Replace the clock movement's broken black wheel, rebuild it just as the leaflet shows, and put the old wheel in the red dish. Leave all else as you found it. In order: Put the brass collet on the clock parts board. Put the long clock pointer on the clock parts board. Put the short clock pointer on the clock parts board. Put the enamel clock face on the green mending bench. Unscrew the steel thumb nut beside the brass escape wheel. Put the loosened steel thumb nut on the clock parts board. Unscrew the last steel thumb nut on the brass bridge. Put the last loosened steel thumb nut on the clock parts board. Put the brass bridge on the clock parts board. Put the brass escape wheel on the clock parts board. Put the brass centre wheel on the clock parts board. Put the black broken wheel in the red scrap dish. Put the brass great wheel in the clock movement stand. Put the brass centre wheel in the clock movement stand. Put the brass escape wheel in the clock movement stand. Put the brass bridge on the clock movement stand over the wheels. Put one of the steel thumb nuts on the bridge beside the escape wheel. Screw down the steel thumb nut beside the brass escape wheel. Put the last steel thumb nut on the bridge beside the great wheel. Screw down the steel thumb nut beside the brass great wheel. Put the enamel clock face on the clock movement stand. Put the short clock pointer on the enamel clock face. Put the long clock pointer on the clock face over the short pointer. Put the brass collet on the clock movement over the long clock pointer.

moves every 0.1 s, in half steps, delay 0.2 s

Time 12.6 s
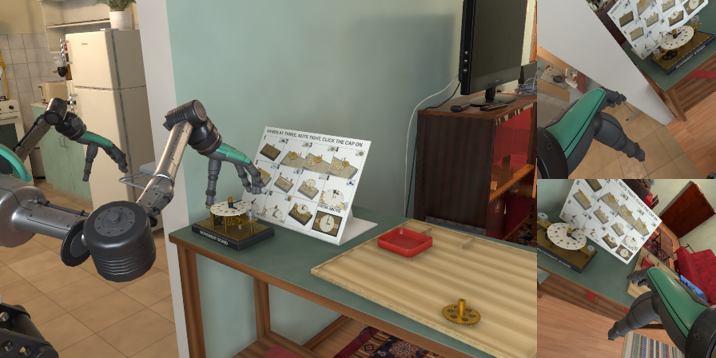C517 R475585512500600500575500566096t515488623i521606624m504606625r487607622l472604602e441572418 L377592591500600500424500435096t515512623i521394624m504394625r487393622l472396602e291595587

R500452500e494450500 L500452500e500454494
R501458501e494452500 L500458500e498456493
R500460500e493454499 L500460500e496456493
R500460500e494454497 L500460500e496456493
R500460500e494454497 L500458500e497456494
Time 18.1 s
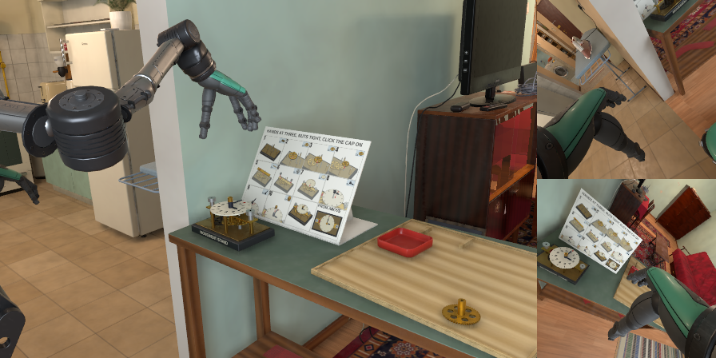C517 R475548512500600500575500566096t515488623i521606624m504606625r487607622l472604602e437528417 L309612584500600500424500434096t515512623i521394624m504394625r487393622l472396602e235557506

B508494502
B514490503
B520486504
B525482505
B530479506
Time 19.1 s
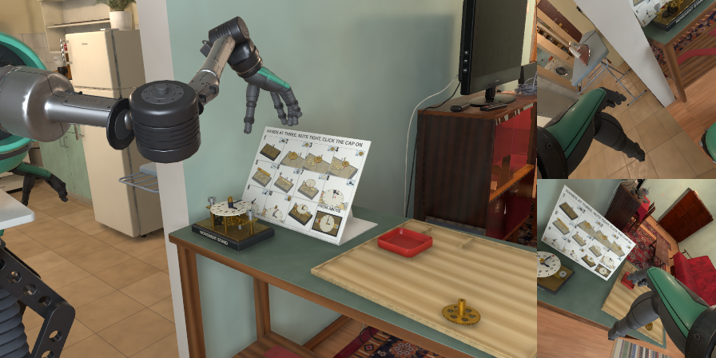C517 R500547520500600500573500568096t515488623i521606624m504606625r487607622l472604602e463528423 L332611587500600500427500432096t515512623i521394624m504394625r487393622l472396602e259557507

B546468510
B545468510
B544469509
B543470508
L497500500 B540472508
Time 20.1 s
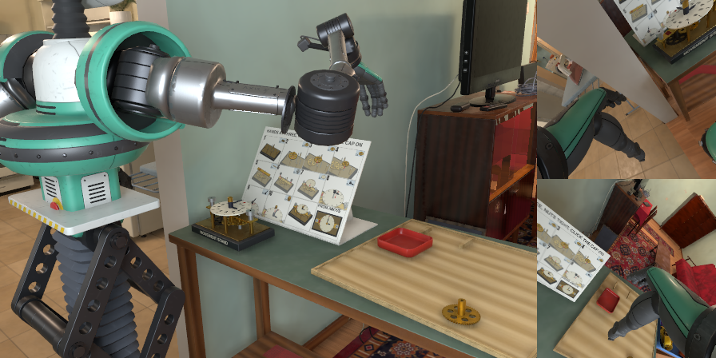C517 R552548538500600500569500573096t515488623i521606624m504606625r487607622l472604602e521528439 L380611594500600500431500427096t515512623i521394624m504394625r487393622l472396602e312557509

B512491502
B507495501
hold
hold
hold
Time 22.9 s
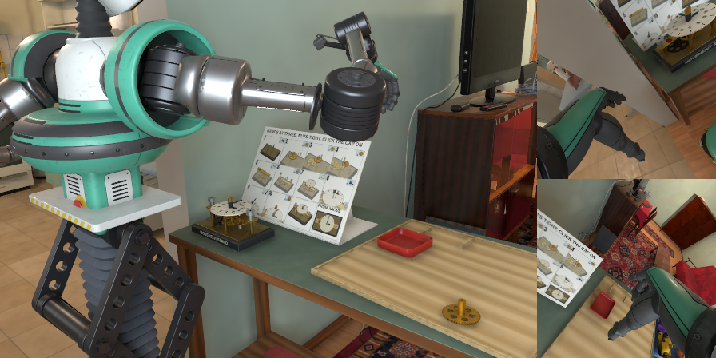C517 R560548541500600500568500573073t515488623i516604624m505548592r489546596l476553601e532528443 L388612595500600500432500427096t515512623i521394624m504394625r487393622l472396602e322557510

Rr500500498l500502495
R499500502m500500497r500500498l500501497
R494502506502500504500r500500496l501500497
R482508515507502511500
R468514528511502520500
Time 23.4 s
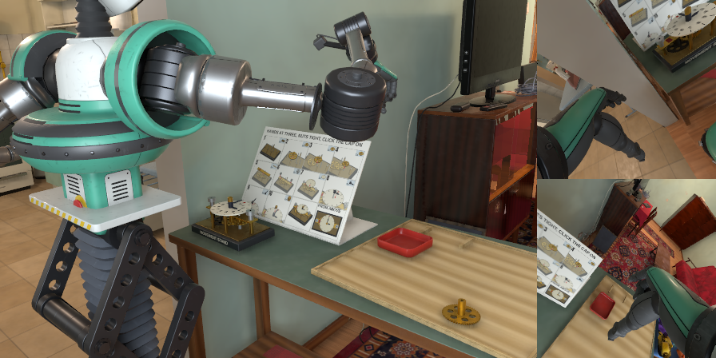C517 R560548541500600500568500574072t515488623i515606624m506543575r490540569l478540561e532528443 L388612595500600500432500427096t515512623i521394624m504394625r487393622l472396602e322557510

R452518540515502529500e500506512
R439520551518506540500e500506512
R426520557522510550500e499512513
R412518563524512559500e498520520
R402510567523516573500e497522521
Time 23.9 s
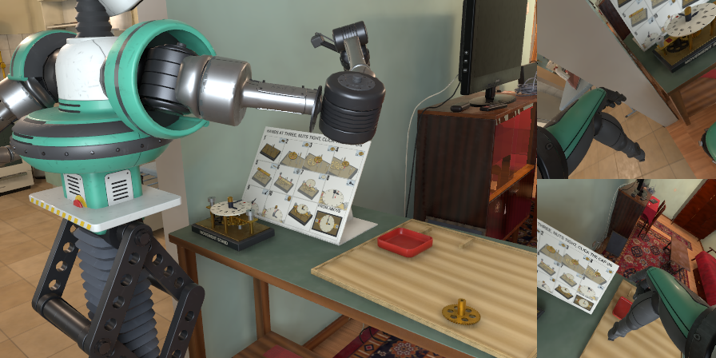C517 R549552550478597512569507572072t515488623i515606624m506544575r490540566l479539559e532530445 L388611595500600500432500427096t515512623i521394624m504394625r487393622l472396602e322557510

R394502569522520584500e495524525
R391492571517524595500e494526527
R396482570512528605500e492528530
R406472569504532615500e490532529
R419466567495536626500e488534530
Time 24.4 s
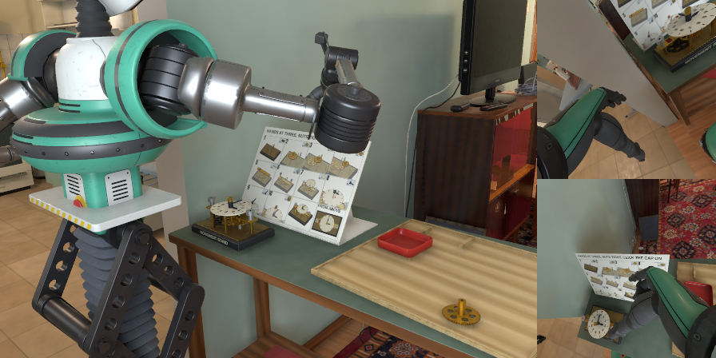C517 R520552569425556536563542565072t515488623i515606624m506544575r490540566l479539559e532536452 L388611595500600500432500427096t515512623i521394624m504394625r487393622l472396602e322557510

R435468566486536635500e485538531
R456472565476536640500e481538533
R477488565467536647500e480540532
R493506565458534651500e477540533
R503530564452532654500e474540534
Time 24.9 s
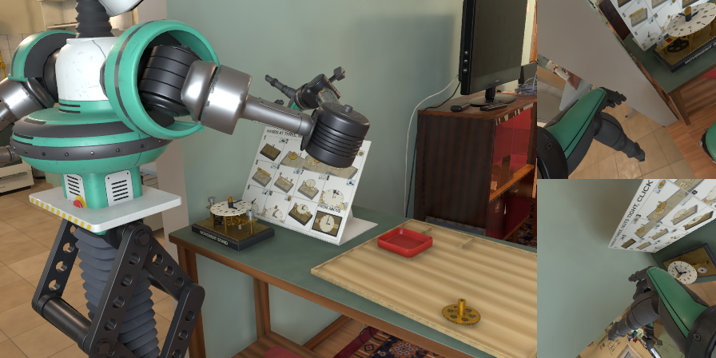C517 R500540589432464564496589546072t515488623i515606624m506544575r490540566l479539559e528545461 L388612595500600500432500427096t515512623i521394624m504394625r487393622l472396602e322557510

R507544561449534655500e472534533
R503558555447536650500e475528532
R497560542450536637500
R488560530453536620500
R478560515454536605500
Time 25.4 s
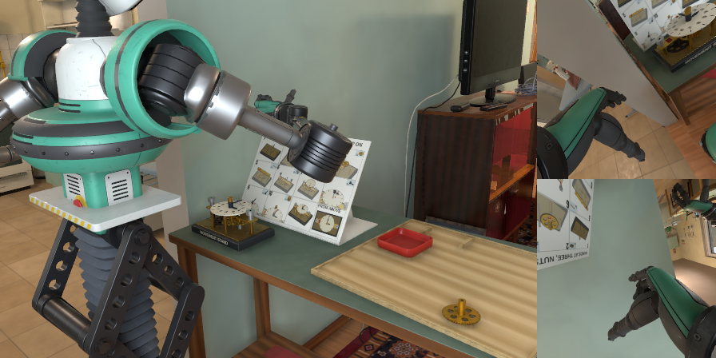C517 R503548607524469592409527533072t515488623i515606624m506544575r490540566l479539559e521554471 L388611595500600500432500427096t515512623i521394624m504394625r487393622l472396602e322557510

R469566503453536595500
R458570490452536588500e488504525
R447570479452534581500e489500524
R442568469454534573500e489498524
R439564461455532564500e490498522
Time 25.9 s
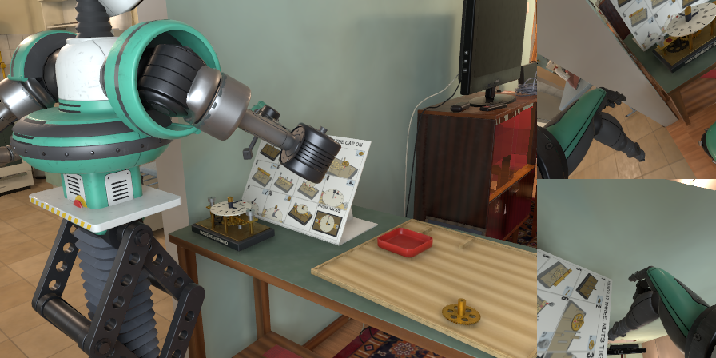C517 R497569610546548574434463565072t515488623i515606624m506544575r490540566l479539559e518556478 L388612595500600500432500427096t515512623i521394624m504394625r487393622l472396602e322557510

R438558456455530555500e490498522
R440550452456528546500e491498520
R445540451460526537500e492498518
R451534452463522529500e493498517
R460526457468520523500e494498515
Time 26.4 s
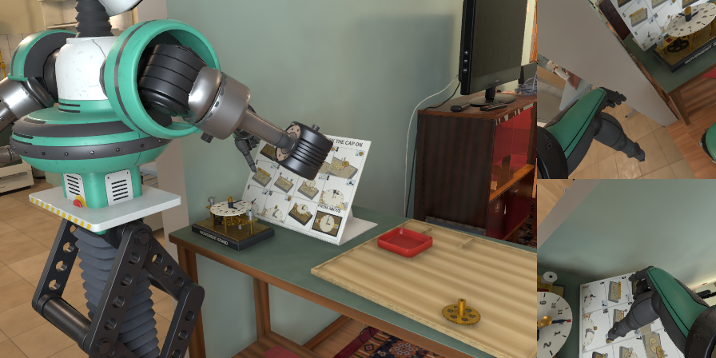C517 R480588598520592533479471593072t515488623i515606624m506544575r490540566l479539559e515556483 L388612595500600500432500427096t515512623i521394624m504394625r487393622l472396602e322557510

R466518462473516519500e495496513
R474514469479512513500e495498509
R482508478484508507500e496498507
R489506487491504504500e497500505
R496502495496502502500e499500502
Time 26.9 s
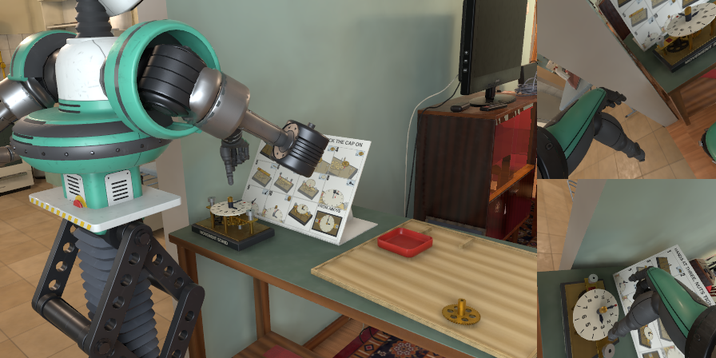C517 R469595585502600504499496600072t515488623i515606624m506544575r490540566l479539559e513555486 L388611595500600500432500427096t515512623i521394624m504394625r487393622l472396602e322557510

hold
hold
hold
R500518500t500505501i500496501
R500536500t500510502i500490502
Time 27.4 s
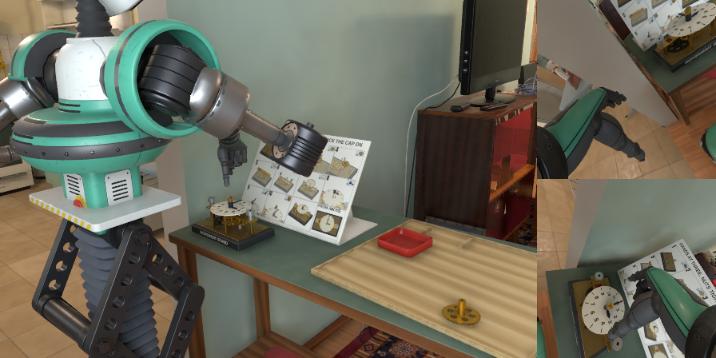C517 R467596584500600500501500600072t515488623i515606624m506544575r490540566l479539559e513555487 L388612595500600500432500427096t515512623i521394624m504394625r487393622l472396602e322557510

R500544500t500511501i500489501
R500540500t500511500i500487496
R500528500t500510494i500489491
R500514500t500511488i500488484
R500506500t501511483i501489486
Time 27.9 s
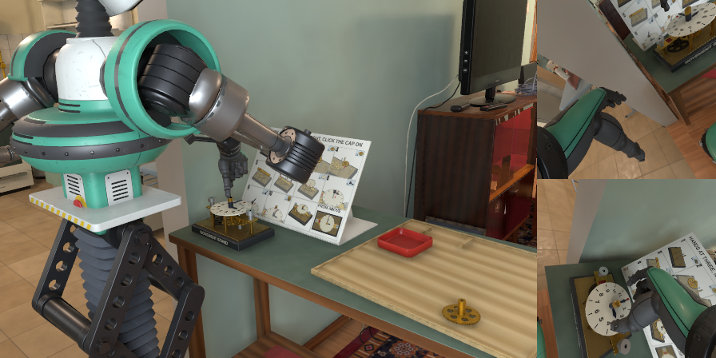C517 R467605584500600500501500600049t515502624i515588623m506544575r490540566l479539559e511558486 L388612595500600500432500427096t515512623i521394624m504394625r487393622l472396602e322557510

Rt501510487i501490492
Rt501512493i501490498
Rt501510498i501495500
Rt500504500i500496500
Ri500498500
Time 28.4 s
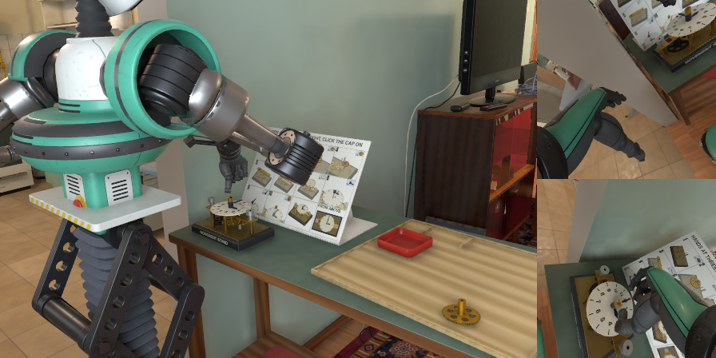C517 R467606584500600500501500600021t517521607i517571608m506544575r490540566l479539559e511559485 L388612595500600500432500427096t515512623i521394624m504394625r487393622l472396602e322557510

Rt500499500
Rt500502500
R501502498t500504498i501495498m500500499r500501499
R501516494t500501499i500499499m501500500
R499530490503500499500t500501500i500501500m501500500
R498534492m500500501
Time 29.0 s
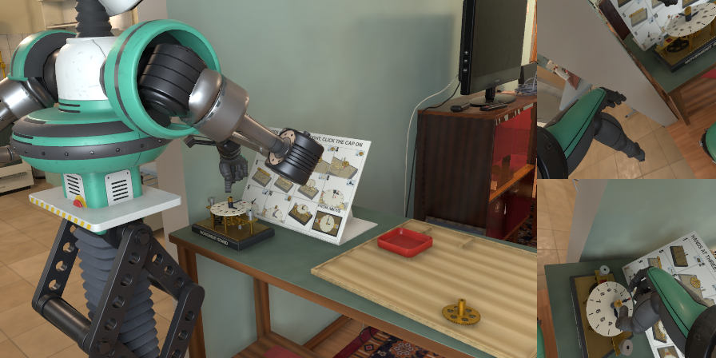C517 R467606584500600500501500600015t517525606i517567607m506543574r490540566l479539559e511559485 L388612595500600500432500427096t515512623i521394624m504394625r487393622l472396602e322557510

R498530495t500502501i500498501
R499520497t501505500i501496500
R500508500i501495500
Ri500495500
Rt500502500i500495500
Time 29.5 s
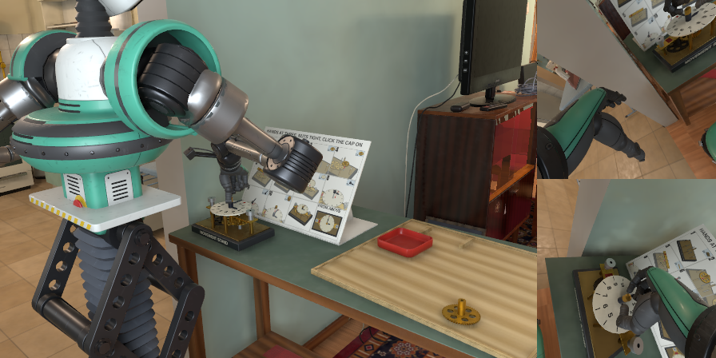C517 R467614582500600501501499600012t517528607i518566608m506543575r490541566l479539559e510562483 L388612595500600500432500427096t515512623i521394624m504394625r487393622l472396602e322557510

Ri500501500
Rt500502500
Rt500503500
Rt500504500
hold
hold
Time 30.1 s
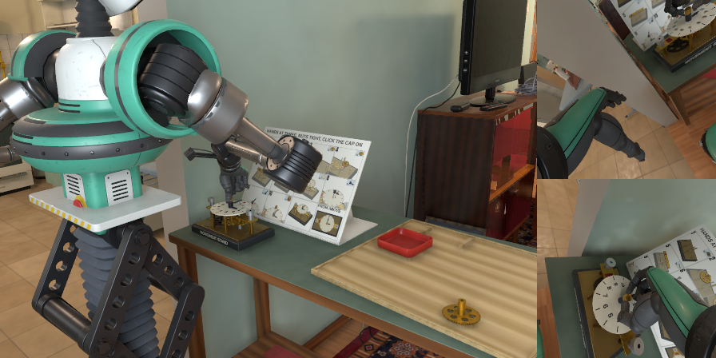C517 R467614582500600501501499600005t518533607i518564608m506543575r490541566l479539559e510562483 L388612595500600500432500427096t515512623i521394624m504394625r487393622l472396602e322557510

R502498501t500501500
R502496501t500501500
R502492501t500500498i500497498m500500499
R502486501t501504496i501493497m500500497r500500497l500500498
R500482500t501503497
R498484499t501504498i501495498m500500497r500500497l501500497
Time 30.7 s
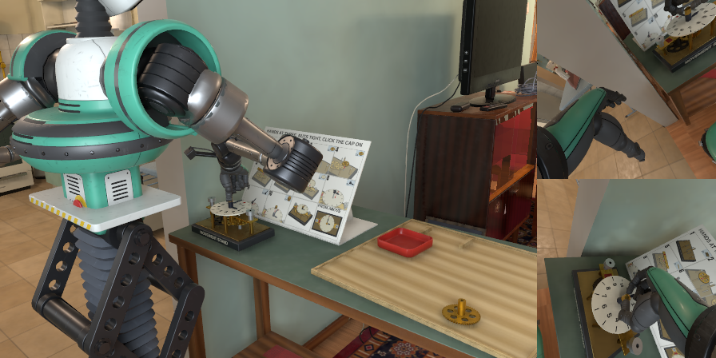C517 R467613582500600501501499600002t518536606i518563607m506543574r490541565l479539559e510562483 L388612595500600500432500427096t515512623i521394624m504394625r487393622l472396602e322557510

R500488500t500504499i500496499m500500497r500500497
Rt499495503i499502503m500500503r500500502l500500502
R500498500t499499503i500499503r500500504l500500504
Rt499500502i500498502l500500503
R500498500t500503501i501496501
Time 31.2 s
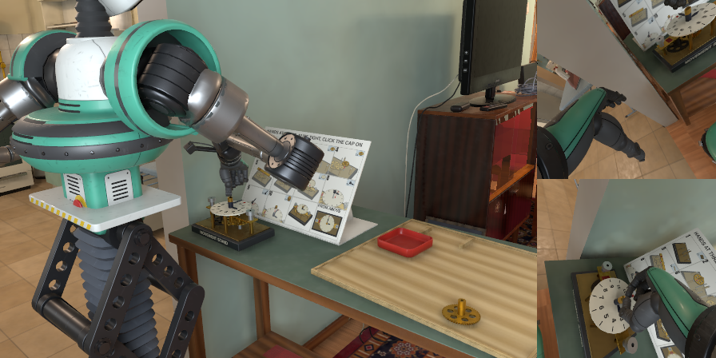C517 R467610582500600501501499600000t518538605i519558607m506543572r490540563l479539557e511561483 L388612595500600500432500427096t515512623i521394624m504394625r487393622l472396602e322557510

Rt500504500i500495500
Rt500504500i500496500
Rt500503498i500496498m500500499
Rt501508495i502492495m500500497r500500497l500500498
Rt502511493i503488492m500500497l501500497
Rt502510494i502490493l501500498
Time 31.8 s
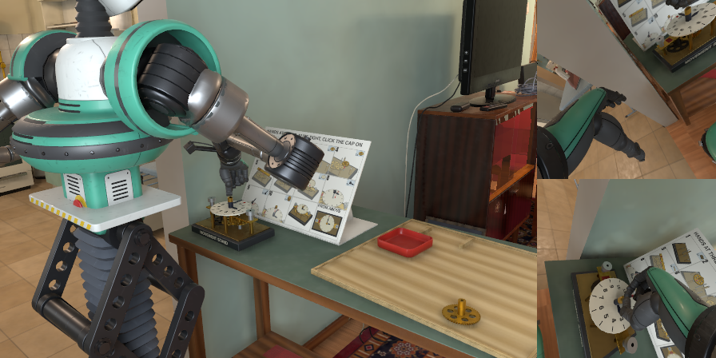C517 R467610582500600501501499600000t517541606i519553609m506543574r490540566l479539559e511561483 L388612595500600500432500427096t515512623i521394624m504394625r487393622l472396602e322557510

R498496499t501501499i500499497m500499500r500500501l501500500
R498494499t501490501i499511500m500500502r500500502l500500502e505492503
R498494499t500484502i498516501r500500502
R498496499m500501502r500500502l500500502
Rt500491501i499507500l500500501
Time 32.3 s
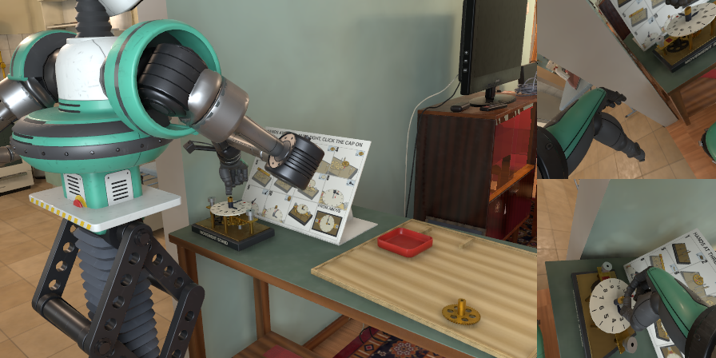C517 R467609582500600501501499600000t518541605i519555607m506543572r490540564l479539558e511560483 L388612595500600500432500427096t515512623i521394624m504394625r487393622l472396602e322557510

Rt500497500
hold
hold
hold
R502510504
R504520505
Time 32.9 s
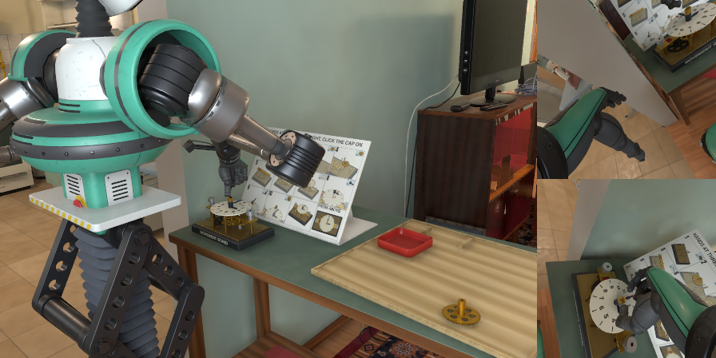C517 R467609582500600501501499600015t517526607i517568607m506544574r490540566l479539560e511560484 L388612595500600500432500427096t515512623i521394624m504394625r487393622l472396602e322557510

R502526504
R502524501t500503499i500498500
R500514500t500505499i500495500
R500506500
Rt500503500i501495500
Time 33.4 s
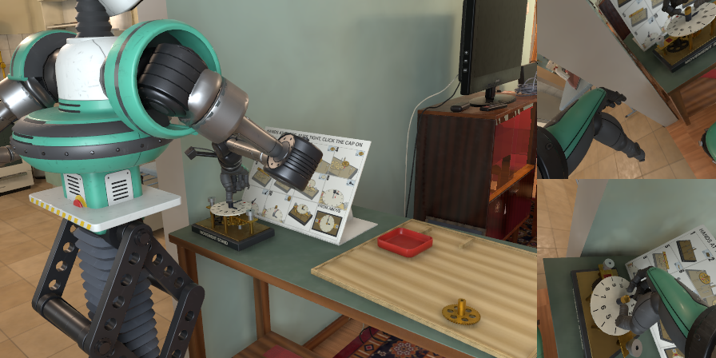C517 R467614583500600501501499600013t517527606i517567607m506544574r490540566l479539560e510561484 L388612595500600500432500427096t515512623i521394624m504394625r487393622l472396602e322557510

Ri501495500
Rt500501500i501495500
Rt500502500i500495500
Rt500503500i499500500
Rt500501500i500499500
Rt501503498i501495497m500500499r500500499l500500499
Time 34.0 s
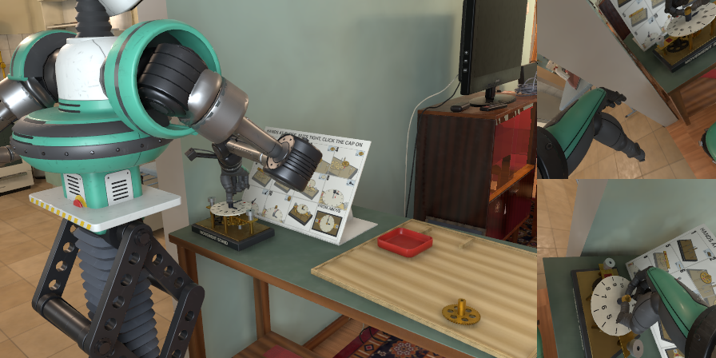C517 R467615583500600501501499600004t517532606i518559608m507544574r490540566l479539560e510562483 L388612595500600500432500427096t515512623i521394624m504394625r487393622l472396602e322557510

Rt501507496i502491495m500500497r500500497l500500497
R500498500t501510494i502488493l501500497
R500492500t501510495i502489494m500500497r500500497
R500486500t501509496i502489495m500500497r500500497l501501497
R500480500t501510496i503488494m500500497r500500497
R500478500t500509496i502489494m500500497r500500497l500500498
R500486500t500505498i500493496m500500497r500500497l500500498
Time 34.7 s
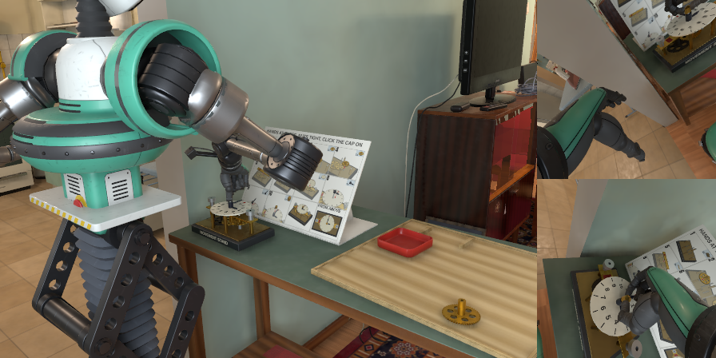C517 R467613583500600501501499600002t518533606i518558608m507544569r490540561l479540555e510562484 L388612595500600500432500427096t515512623i521394624m504394625r487393622l472396602e322557510

R500492500t501504498i499494497m500500497l500500498
Rm500500497r500501498l500501498
hold
Rm500501498r499501499l500501499
hold
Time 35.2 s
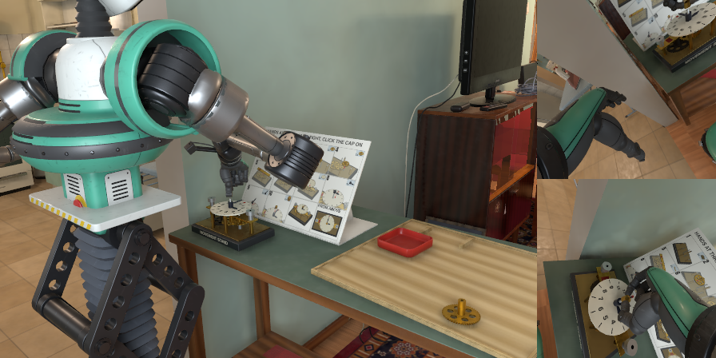C517 R467610583500600501501499600003t518533606i518558609m507544564r491541558l479540552e511561484 L388612595500600500432500427096t515512623i521394624m504394625r487393622l472396602e322557510

Rr499501499l500501499
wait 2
R501488498t500504498i501494496r500502499
R507478492
R524486477
R542500462
R559508444t500505498
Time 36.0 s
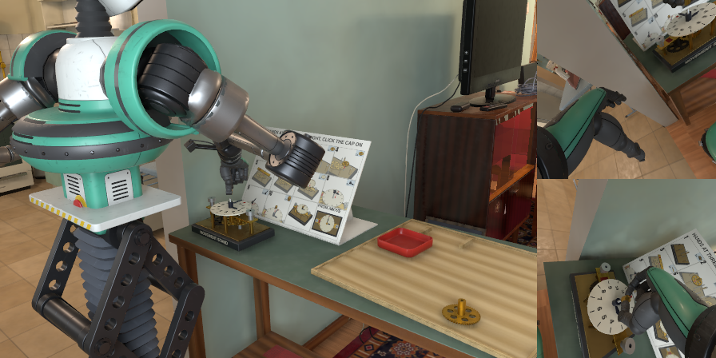C517 R468608583500600501501499600003t518533606i518558608m507545563r490543556l478542551e511560483 L387612595500600500432500427096t515512623i521394624m504394625r487393622l472396602e322557510

R572510430t500504498e543482421
R576514426t500505498
R577516429t500506497i501492496
R575518428t500505498i501493497
R575520428t500504498i501494497
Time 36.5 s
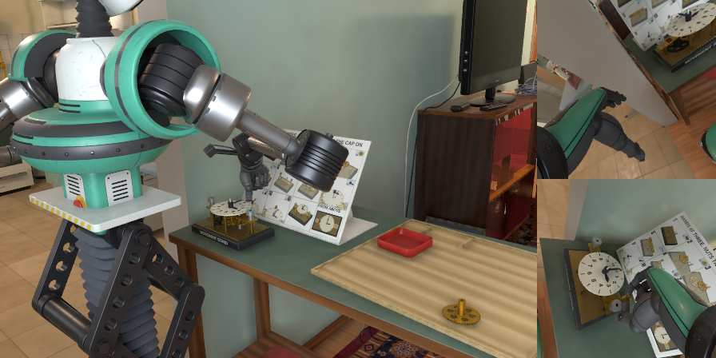C517 R484610567501600502501498600003t518533606i518558608m507545563r490543556l478542551e521557465 L388612595500600500432500427096t515512623i521394624m504394625r487393622l472396602e322557510

R575522428
R574522430
R574522430e508458433
R574524430
R574524430
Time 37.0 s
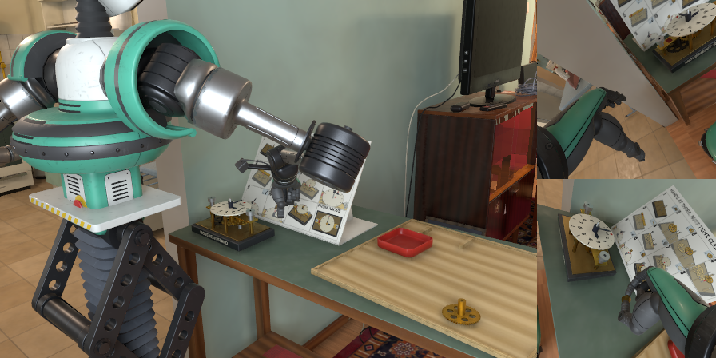C517 R505616548501600502501498600003t517533606i518558608m507545563r490543556l478542551e526549442 L388612595500600500432500427096t515512623i521394624m504394625r487393622l472396602e322557510

R574526427497500501500
R577524429
R576524431
R574524430
R573524429
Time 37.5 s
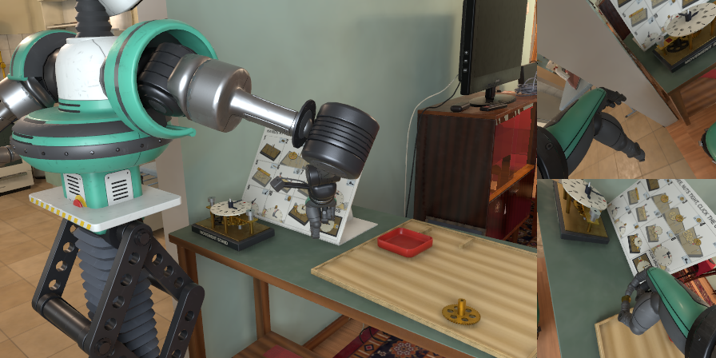C517 R526622528501600501501499600003t517533606i518558608m507545563r490543556l478542551e525539427 L388612595500600500432500427096t515512623i521394624m504394625r487393622l472396602e322557510

R573524429
R571524432
R560526442
R545528457i501493496
R527530476
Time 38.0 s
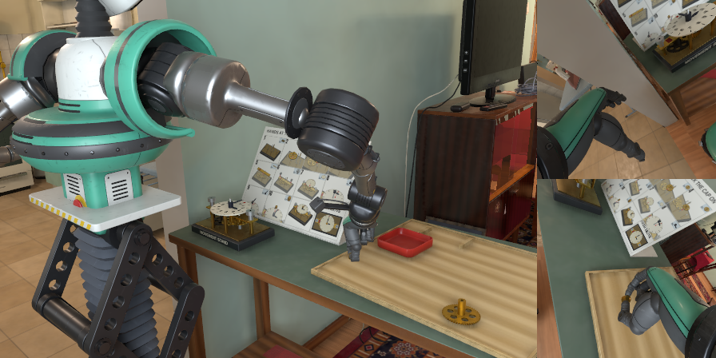C517 R546629509501600501502499600003t517533606i518558608m507545563r490543556l478542551e524533420 L388612595500600500432500427096t515512623i521394624m504394625r487393622l472396602e322557510

R510530490
R502526497
R500518500
hold
hold
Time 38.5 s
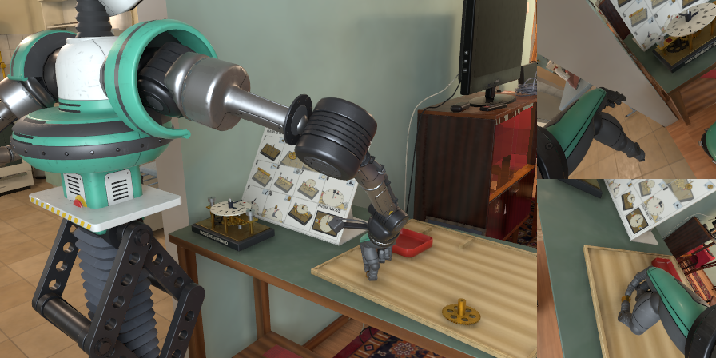C517 R553637503501600500502500600003t517533606i518558608m507545563r490543556l478542551e523537420 L388612595500600500432500427096t515512623i521394624m504394625r487393622l472396602e322557510

hold
R500498500502500501500t500502499i501496498
Rt499500500i500499500
Rt500499500i500501500
R500498500t500498500i500502500
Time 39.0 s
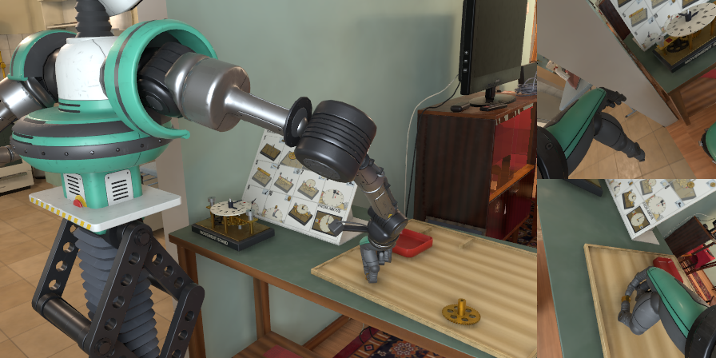C517 R553638503501600501502499600003t517533606i518558608m507545563r490543556l478542551e523538421 L388612595500600500432500427096t515512623i521394624m504394625r487393622l472396602e322557510

Rt501497500i500502499
R500494500t500497500i499503499
R500480500t500493501i499508499m500499504r500498504l500499503
R496464502500498500500t500499500i500503500m500499506r500499503
R482460515t500498500i500504500m500500506r500498507l501498506
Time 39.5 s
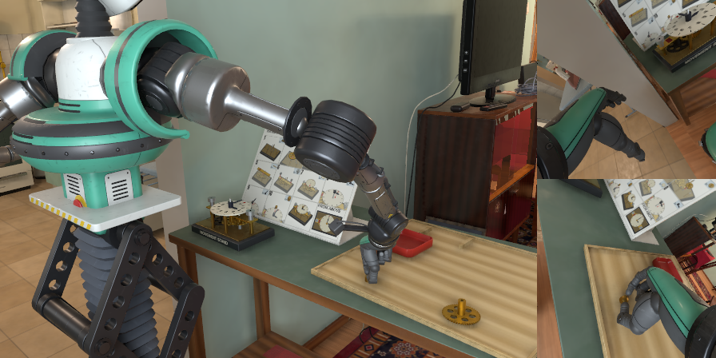C517 R553637503500600501502499600008t518530607i518562608m507545563r490543556l478542551e523538420 L388612595500600500432500427096t515512623i521394624m504394625r487393622l472396602e322557510

R469466531500496500500t500500499m500500506r500499504
R450472548500492500500m500500505r500500503l500500503e509490512
R435476562500490500500r500500502l500500502
R430476571500492500500m500500502r500500502
R427478569499490502500r500500502
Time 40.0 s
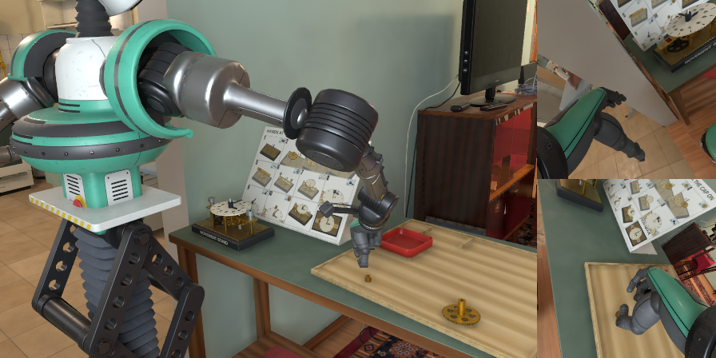C517 R546629509501600501498499600014t517526606i518568608m507544572r490541563l479540557e524533420 L388611595500600500432500427096t515512623i521394624m504394625r487393622l472396602e322557510

R428476570500490500500r500500502l501500501
R427476569500490500500r500499501
R427476569500490500500r500499501
R427476569500490500500
R428476570500490500500
